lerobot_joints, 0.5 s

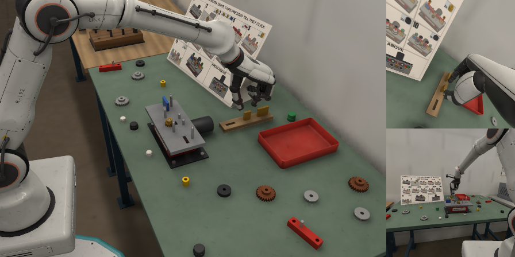R joints -16 25 91 -16 32 3, 736 207 82, 0 0 -100, 98 18 0, 14, tips 21 41 176, 22 91 178, 9 62 105, -14 57 94, -30 56 84. Torso joints 392. Base. Camera 358 -676 755, 17 75 -64, 98 -22 0
{"j1.pos": -16.4, "j2.pos": 24.8, "j3.pos": 90.9, "j4.pos": -15.7, "j5.pos": 32.1, "j6.pos": 3.4, "grip.pos": 10, "thumb_x.pos": 20.8, "thumb_y.pos": 41.1, "thumb_z.pos": 176.2, "index_x.pos": 21.8, "index_y.pos": 90.9, "index_z.pos": 177.9, "middle_x.pos": 9.2, "middle_y.pos": 61.8, "middle_z.pos": 105.3, "ring_x.pos": -13.8, "ring_y.pos": 56.9, "ring_z.pos": 93.5, "little_x.pos": -30.1, "little_y.pos": 55.6, "little_z.pos": 84.3, "t1.pos": 392.1, "forward.pos": 0.0, "left.pos": 0.0, "turn_left.pos": 0.0}

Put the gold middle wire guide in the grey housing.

{"j1.pos": -16.4, "j2.pos": 25.4, "j3.pos": 90.9, "j4.pos": -15.8, "j5.pos": 31.3, "j6.pos": 4.0, "grip.pos": 10, "thumb_x.pos": 20.7, "thumb_y.pos": 41.7, "thumb_z.pos": 176.7, "index_x.pos": 21.1, "index_y.pos": 91.7, "index_z.pos": 178.5, "middle_x.pos": 8.8, "middle_y.pos": 61.4, "middle_z.pos": 105.9, "ring_x.pos": -13.8, "ring_y.pos": 57.0, "ring_z.pos": 93.5, "little_x.pos": -29.8, "little_y.pos": 55.6, "little_z.pos": 84.3, "t1.pos": 392.0, "forward.pos": 0.0, "left.pos": 0.1, "turn_left.pos": 0.0}
